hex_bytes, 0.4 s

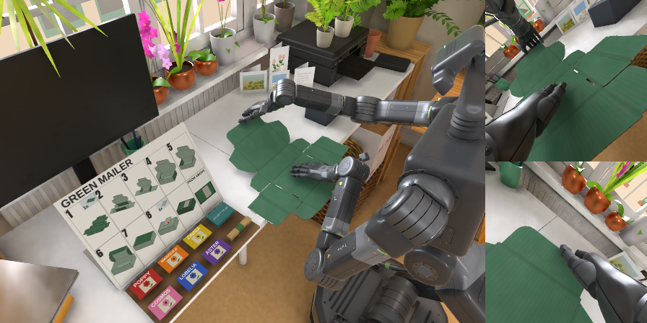R 45 807 1037, 0 100 0, -77 0 64, 0, tips 64 95 80, 23 82 105, 5 84 111, -13 79 106, -32 69 91. L 252 896 798, -6 100 7, 66 9 -74, 31, tips 55 -104 74, 26 -144 96, 4 -155 100, -17 -145 97, -40 -123 85. Base. Camera 1609, -1 69 72, 100 2 0

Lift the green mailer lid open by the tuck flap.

80B73967A800800800FFF8008008007FF7F37F68008008008008008008008008008017FF80E800800800D688008008008008008007F681080D800800800800800800800800800
